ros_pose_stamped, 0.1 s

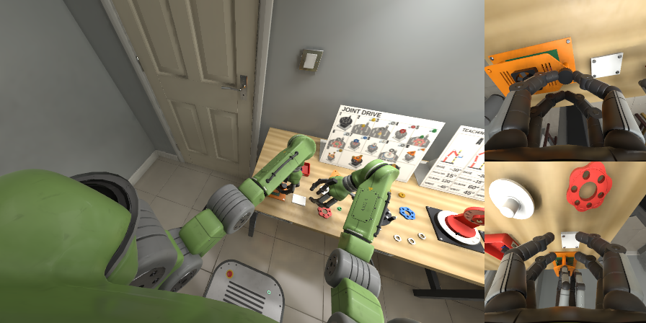R 516 -161 61, -1 46 -89, -100 -3 0, 31, tips 19 -24 147, 18 24 146, -18 23 146, -18 -23 147. L 503 -22 61, -8 2 -100, -20 -98 -1, 18, tips 19 17 146, 18 -17 146, -18 -5 145, -18 4 145. Base. Camera 105 25 708, 58 22 -79, 35 -94 0
right_pose: {position: {x: 0.5165, y: -0.1611, z: 0.0609}, orientation: {x: -0.697, y: 0.678, z: 0.167, w: 0.165}}
right_gripper: {position: 0.0314}
right_thumb: {thumb_x: 0.0186, thumb_y: -0.0237, thumb_z: 0.1465}
right_index: {index_x: 0.0184, index_y: 0.0237, index_z: 0.1465}
right_middle: {middle_x: -0.0184, middle_y: 0.0233, middle_z: 0.1462}
right_ring: {ring_x: -0.0184, ring_y: -0.0234, ring_z: 0.1466}
left_pose: {position: {x: 0.5030, y: -0.0218, z: 0.0614}, orientation: {x: -0.994, y: 0.098, z: 0.040, w: 0.007}}
left_gripper: {position: 0.0178}
left_thumb: {thumb_x: 0.0186, thumb_y: 0.0169, thumb_z: 0.1459}
left_index: {index_x: 0.0184, index_y: -0.0169, index_z: 0.1455}
left_middle: {middle_x: -0.0184, middle_y: -0.0047, middle_z: 0.1448}
left_ring: {ring_x: -0.0184, ring_y: 0.0045, ring_z: 0.1449}
base: {forward: 0.0000, left: 0.0000, turn_left: 0.000}

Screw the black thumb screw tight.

right_pose: {position: {x: 0.5165, y: -0.1610, z: 0.0610}, orientation: {x: -0.697, y: 0.678, z: 0.167, w: 0.165}}
right_gripper: {position: 0.0313}
right_index: {index_x: 0.0184, index_y: 0.0236, index_z: 0.1465}
right_middle: {middle_x: -0.0184, middle_y: 0.0230, middle_z: 0.1462}
right_ring: {ring_x: -0.0184, ring_y: -0.0231, ring_z: 0.1462}
left_pose: {position: {x: 0.5045, y: -0.0179, z: 0.0617}, orientation: {x: -0.978, y: 0.206, z: 0.039, w: 0.011}}
left_gripper: {position: 0.0030}
left_thumb: {thumb_x: 0.0186, thumb_y: -0.0141, thumb_z: 0.1289}
left_index: {index_x: 0.0184, index_y: 0.0241, index_z: 0.1195}
left_middle: {middle_x: -0.0184, middle_y: 0.0333, middle_z: 0.1158}
left_ring: {ring_x: -0.0184, ring_y: -0.0335, ring_z: 0.1159}
base: {forward: -0.0001, left: 0.0000, turn_left: 0.000}
